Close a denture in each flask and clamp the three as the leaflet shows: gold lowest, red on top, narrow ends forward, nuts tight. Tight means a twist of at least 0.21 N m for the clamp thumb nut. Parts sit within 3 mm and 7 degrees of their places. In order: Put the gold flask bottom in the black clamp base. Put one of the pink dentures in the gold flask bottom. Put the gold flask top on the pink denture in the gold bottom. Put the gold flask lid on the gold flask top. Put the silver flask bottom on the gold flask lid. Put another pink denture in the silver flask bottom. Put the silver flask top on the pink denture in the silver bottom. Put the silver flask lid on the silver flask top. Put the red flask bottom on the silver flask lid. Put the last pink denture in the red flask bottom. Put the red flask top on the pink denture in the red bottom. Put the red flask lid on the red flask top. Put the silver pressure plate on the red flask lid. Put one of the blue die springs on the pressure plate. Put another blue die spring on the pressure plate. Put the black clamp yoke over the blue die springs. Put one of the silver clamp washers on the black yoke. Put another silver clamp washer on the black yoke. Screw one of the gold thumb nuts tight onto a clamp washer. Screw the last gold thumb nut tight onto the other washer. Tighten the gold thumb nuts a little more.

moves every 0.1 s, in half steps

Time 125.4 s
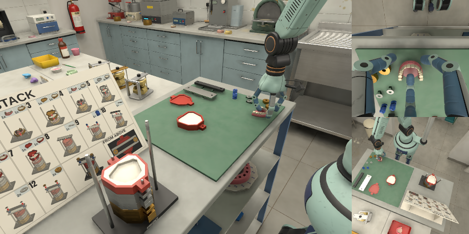C532 R579608433500600500405500468047t500462647i526515647m476514646e593474384

R500506500t500512500i495497500m504498500
Rt500512500i496498500m503498500
Rt500502499i496497498m505497499
Rt500504498i490494496m510494497
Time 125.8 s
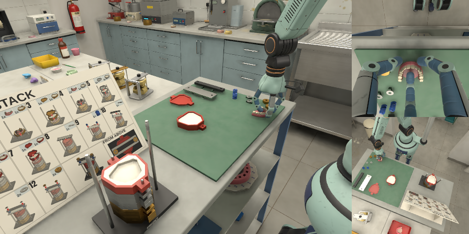C532 R579608433500600500405500468032t500473646i520511646m481511646e593474385

Rt500505500i495497500m504498500
Rt500503501i498499501m502499501
Rt500503501i499500502m501499502
Rt500504500i497499501m503498501
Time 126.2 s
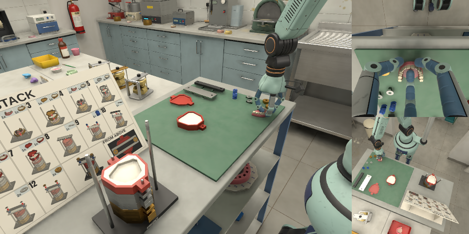C532 R579608433500600500405500468023t500477647i515509647m485509647e593474385

Rt500505500i496498500m504498500
Rt500505500i496497500m505497500
Rt500505500i495497500m505497500
Rt500505500i499500500m501500500
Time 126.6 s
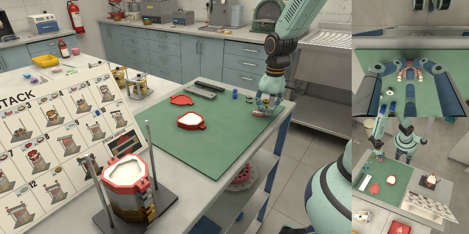C532 R579608433500600500405500468015t500482647i513507647m488507647e593474385

Rt500505500
Rt500505500i500501499
Rt500502499i493496497m507496497
Rt500505497i488493494m513492494
Rt500509495i483490491m518489490
